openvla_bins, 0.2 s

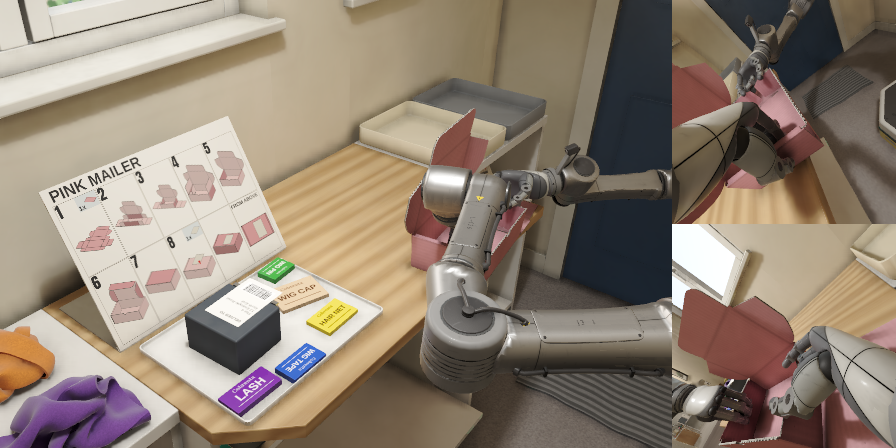R 347 -55 1451, -59 48 -65, -80 -25 55, 33, tips 13 17 134, 16 85 135, 7 47 80, -11 43 72. L 237 75 1307, -10 84 53, -53 41 -74, 9, tips 17 -39 132, 24 -64 134, 7 -65 135, -12 -64 131. Base. Camera 1591, 0 -85 -52

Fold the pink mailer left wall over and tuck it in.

128 128 128 128 128 128 81 128 128 128 128 128 128 128 128 128 128 128 128 127 132 129 130 129 126 36 128 130 128 128 126 128 128 126 128 128 126 128 128 128 128
